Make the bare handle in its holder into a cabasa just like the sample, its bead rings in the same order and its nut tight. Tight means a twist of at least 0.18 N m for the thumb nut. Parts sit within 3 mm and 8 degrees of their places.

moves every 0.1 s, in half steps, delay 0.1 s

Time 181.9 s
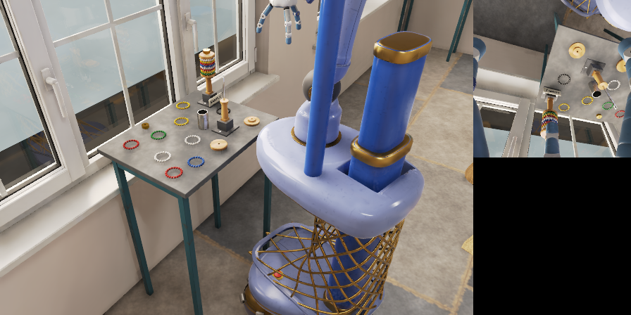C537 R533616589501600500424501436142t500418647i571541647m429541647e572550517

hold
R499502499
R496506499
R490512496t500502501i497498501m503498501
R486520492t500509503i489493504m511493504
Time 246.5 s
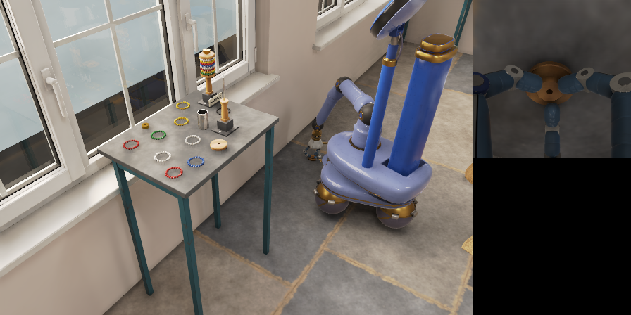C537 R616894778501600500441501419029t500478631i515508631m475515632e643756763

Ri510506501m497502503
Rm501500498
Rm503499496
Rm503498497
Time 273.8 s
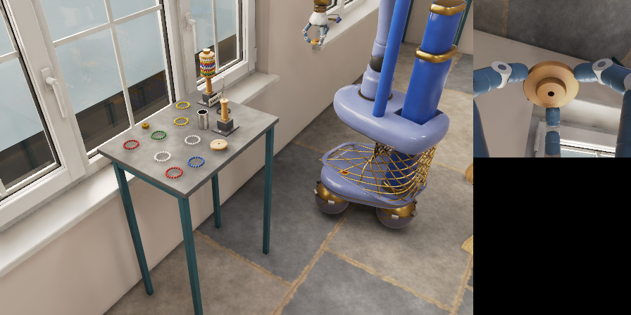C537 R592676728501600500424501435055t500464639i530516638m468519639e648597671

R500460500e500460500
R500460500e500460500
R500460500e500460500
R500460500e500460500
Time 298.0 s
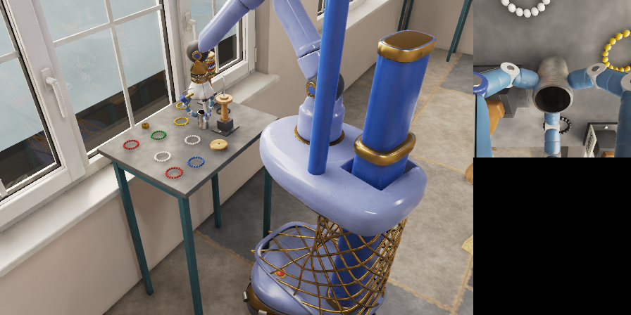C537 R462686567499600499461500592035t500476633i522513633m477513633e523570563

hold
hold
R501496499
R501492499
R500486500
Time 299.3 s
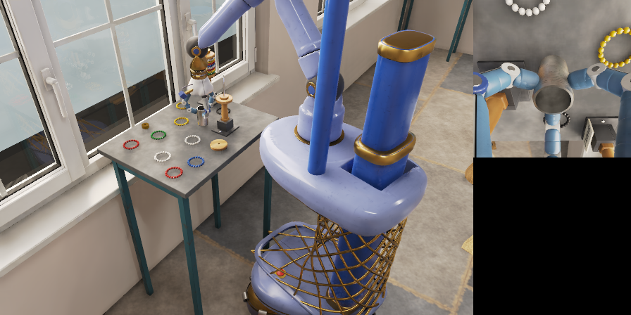C537 R462682567499600499461500592034t500476633i522513632m478513633e525568562

hold
R500492500
R500484500
R501474499
R501462499e517488494
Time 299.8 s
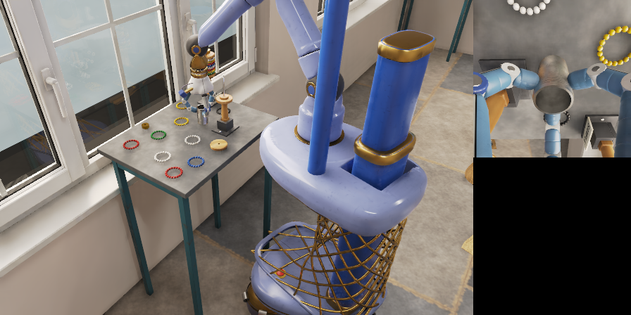C537 R462680567499600499461500592034t500476633i522513633m478513633e526567561

R500448500
R499438501
R499434499
R500434500
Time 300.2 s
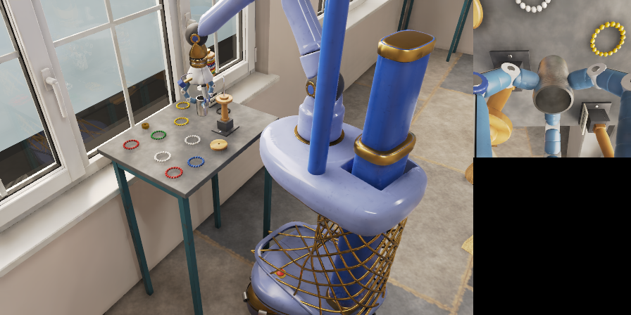C537 R462668567499600500461500592034t500476633i522513632m478513633e532562557

R500434500
R499432499
R500430500
R500430500
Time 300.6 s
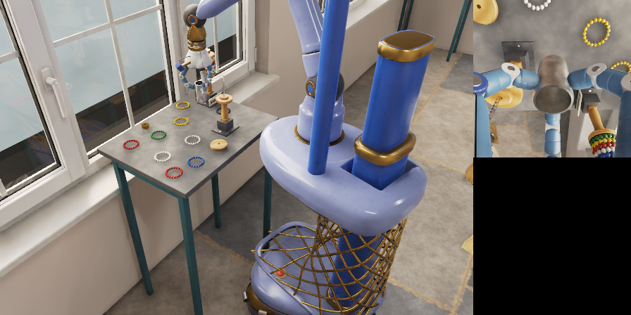C537 R462653566499600500461500592034t500476633i522513632m478513633e536558552

R500430500
R499432501e513494490
R499434501
R501438501
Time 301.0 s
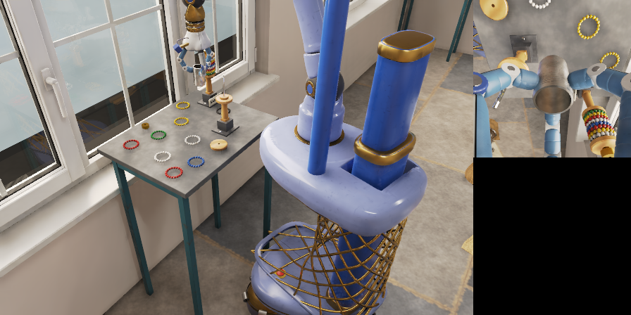C537 R462638566499600499461500592034t500476633i522513632m478513633e539556548

R507444499
R514456497
R521470496
R528482494
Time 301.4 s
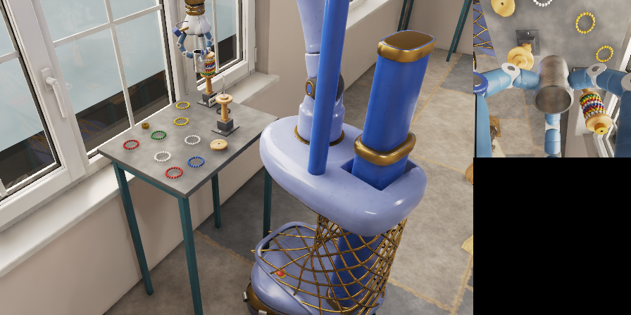C537 R465627566499600499461500592034t500476633i522513632m478513633e542554544

R535490493
R540496494i492496496m508496497
R541500493
R538502493
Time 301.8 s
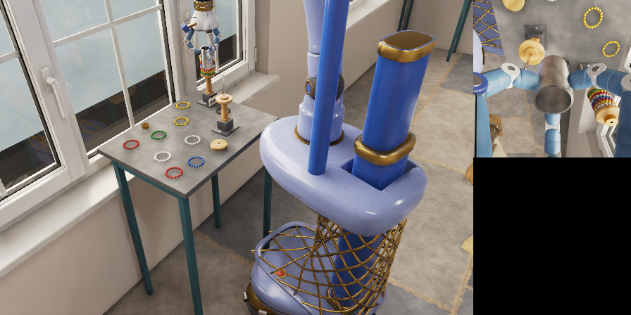C537 R472626565499600499461500592035t500476633i522514632m478514633e548550535

R537502491
R534506491
R530512493
R521518496
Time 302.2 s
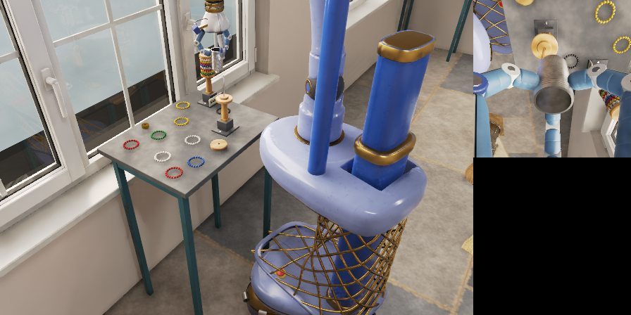C537 R480627563499600499461500592035t500476633i522514632m477514633e551549526

R514526497
R508534497
R501538499
R500538500
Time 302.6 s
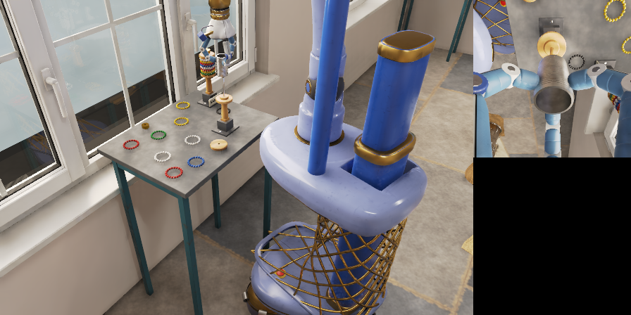C537 R482634562499600499461500592035t500476633i522514632m477514633e551549526

R501538501
R501538499i492495496m509496495
R501540499
R500538500
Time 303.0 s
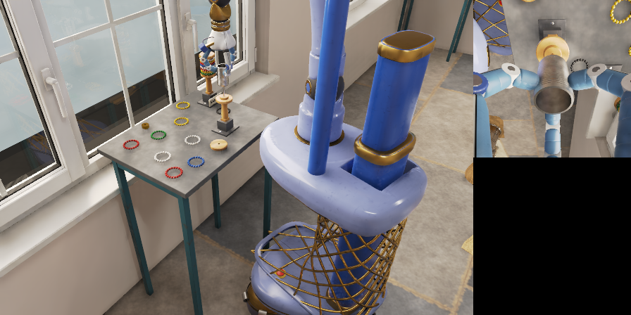C537 R483642562500600499461501592035t500477633i522514633m478514633e550550530

R499530499
R500522497
R500514497
R500508500
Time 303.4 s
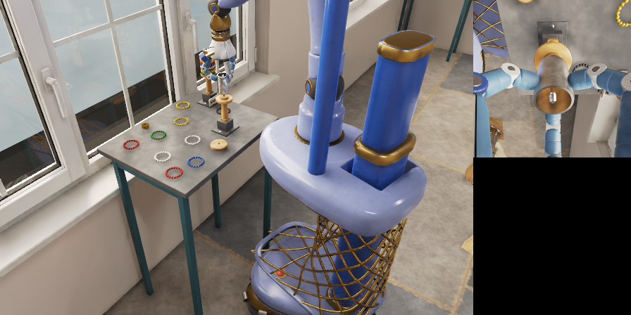C537 R482649562500600499461500592034t500476633i522514633m478514633e549550533

R500504500
hold
hold
hold
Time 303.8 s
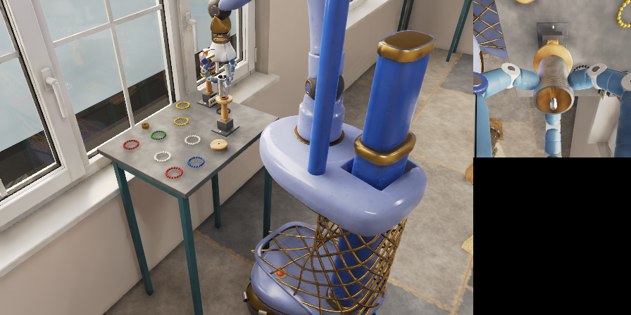C537 R482650562499600499461500592034t500476633i522514633m478514633e549550533

R501500501
hold
R500502503
R500504503
R503504503
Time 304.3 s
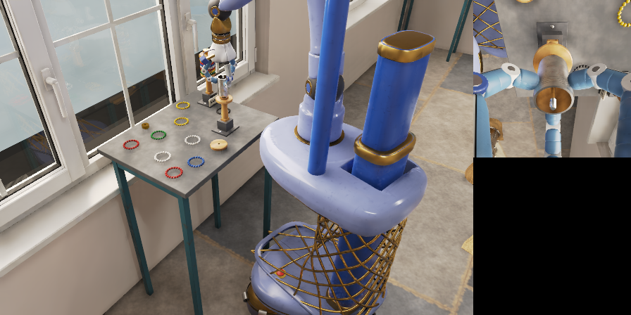C537 R482650562499600499461500592034t500476633i522514633m478514633e549550534

R503504503
hold
R501502501
hold
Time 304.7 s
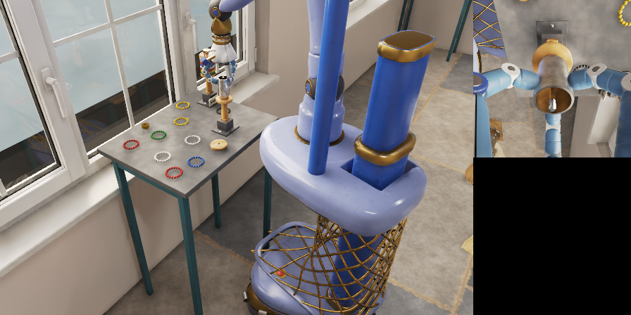C537 R483651563499600499461500592034t500476633i522514633m478514633e549550534

hold
R500498500
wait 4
R500500500
hold
R499504499
R500504497
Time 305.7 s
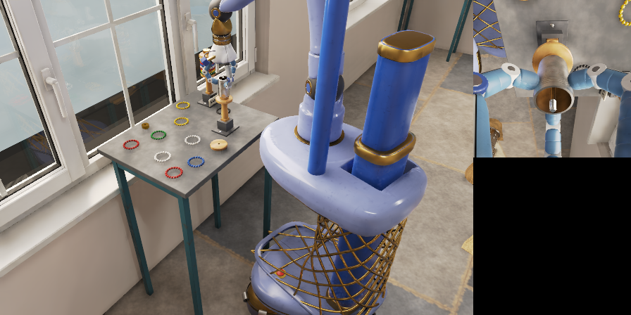C537 R483652563499600499461500592034t500476633i522514633m478514633e549550535

R500504500
R500504500
R500504500
R500504500
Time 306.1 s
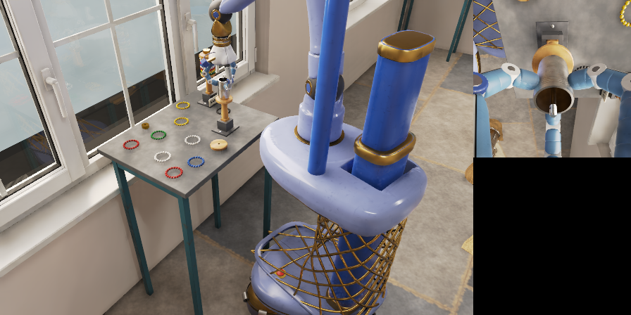C537 R483653563499600499461500592034t500476633i522514633m478514633e548551535

R500504500
hold
hold
hold
Rt500503498i496498498m504498498
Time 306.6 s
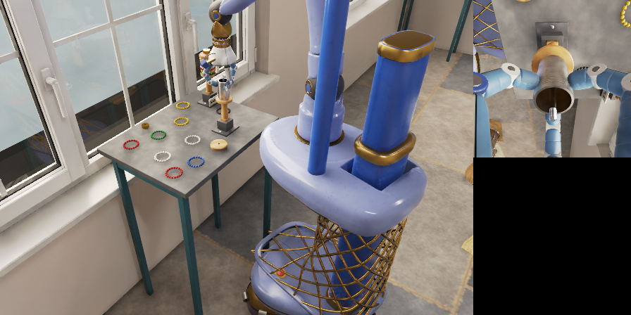C537 R483653563499600499461500592036t500476633i523514633m477514633e548551536

Rt500500501i499500500m501500500
Rt500499500i501500500m499500500
Rt500498500i501501500m499501500
Rt500498500i502501500m498501500
Rt500497500i502501500m498501500
Rt500496500i503502500m497502500
Ri502501500m498501500
Rt500497499
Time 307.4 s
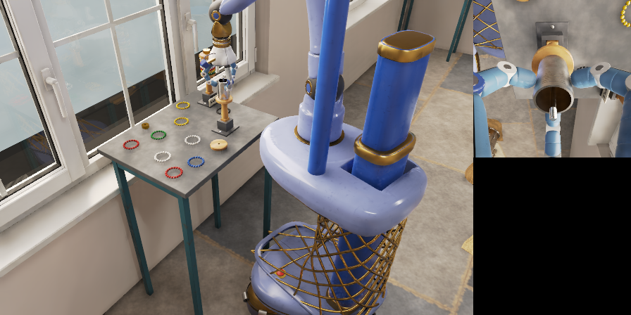C537 R483653563499600499461500592044t500471633i526516633m474516633e548551536

Rm499499499
hold
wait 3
R500496500
R500490500t500499500i501500499m499501500
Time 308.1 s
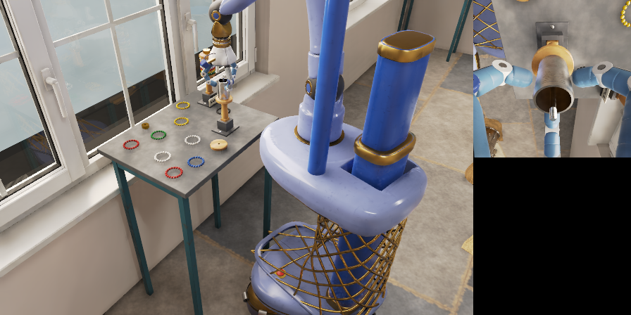C537 R483653563499600499461500592046t500469632i527516633m473515632e548551536

R500482500
R499474499t500498502i502501501m498501502
R499462499t500498502
R497456500t500497503i503501503m498501503
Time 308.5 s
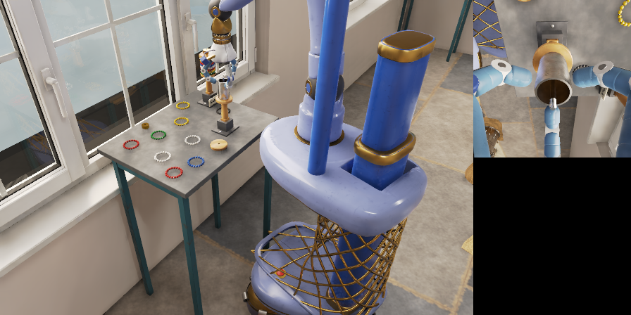C537 R483649562499600499461500592049t500468633i528516633m472516633e549550532

R490458499
R480466497t500498502i502501503m499501503
R465476496t500500501m499501502
R449488495t500499502e480512554
